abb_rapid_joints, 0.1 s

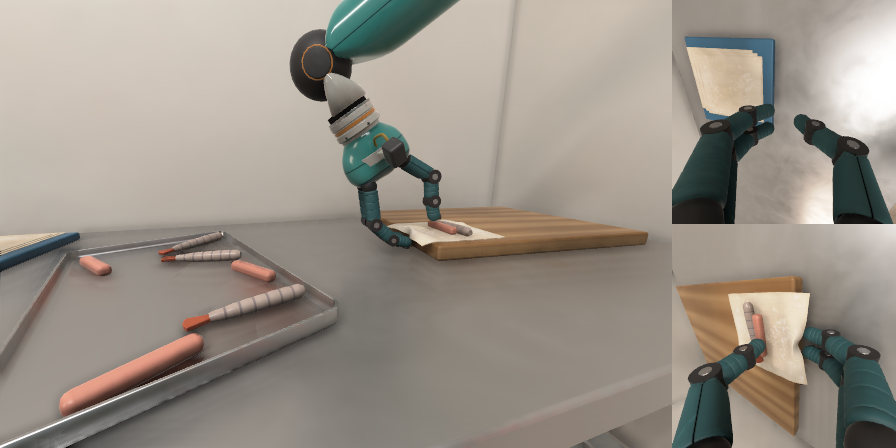R joints 141 52 -122 100 103 -89 -20, 499 -249 883, -6 -57 -82, 7 82 -57, 42, tips 0 -30 145, 12 29 147, -12 29 147. L joints 109 96 -72 118 94 -80 48, 495 323 938, 24 0 -97, -97 1 -24, 21, tips 0 20 145, 12 -18 147, -12 -18 147. Torso joints 383. Base. Head -18 12. Camera 184 -29 960, 93 -30 -21, -31 -95 0
T_ROB_R: MoveAbsJ [140.5,51.7,-122.2,100.4,103.0,-89.0,-20.0], vmax, fine, tool0;
T_ROB_R: g_MoveTo 41.8;
T_ROB_R: Set_thumb [0.0,-29.7,145.5];
T_ROB_R: Set_index [11.5,29.2,146.7];
T_ROB_R: Set_middle [-11.5,29.1,146.8];
T_ROB_L: MoveAbsJ [108.5,96.3,-71.7,117.8,94.4,-80.1,47.7], vmax, fine, tool0;
T_ROB_L: g_MoveTo 20.9;
T_ROB_L: Set_thumb [0.0,19.6,145.3];
T_ROB_L: Set_index [11.5,-18.4,146.5];
T_ROB_L: Set_middle [-11.5,-18.4,146.7];
Set_torso [383.1];
Set_base [0.0,0.0,0.0];
Set_head [-17.9,12.0];

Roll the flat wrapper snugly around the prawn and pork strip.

T_ROB_R: MoveAbsJ [140.5,52.3,-122.3,100.6,102.7,-89.0,-20.2], vmax, fine, tool0;
T_ROB_R: g_MoveTo 41.4;
T_ROB_R: Set_thumb [0.0,-29.6,145.4];
T_ROB_R: Set_index [11.5,29.3,146.6];
T_ROB_R: Set_middle [-11.5,29.2,146.7];
T_ROB_L: Set_thumb [0.0,19.8,145.3];
T_ROB_L: Set_index [11.5,-18.0,146.1];
T_ROB_L: Set_middle [-11.5,-18.4,147.0];
Set_base [0.1,-0.1,0.0];
